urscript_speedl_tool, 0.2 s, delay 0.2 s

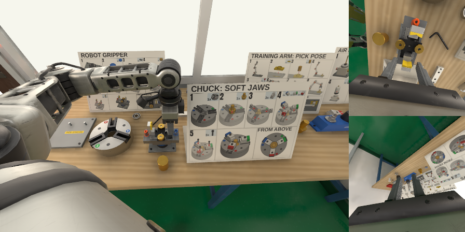R 475 166 -68, 27 82 50, -88 0 48, 26. L -14 375 315, 0 100 0, -3 0 100, 50. Base. Head 29 46. Camera 498, 0 72 70, 100 0 0

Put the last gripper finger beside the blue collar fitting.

speedl(in_tool([0.000, 0.000, 0.000, 0.00, 0.00, 0.00]), a=5) # right
rq_move(194) # right
speedl(in_tool([0.028, -0.050, -0.234, 0.00, 0.00, 0.00]), a=5) # left
rq_move(138) # left
set_base([0.000, 0.000, 0.00])
set_head([0.00, 0.00])
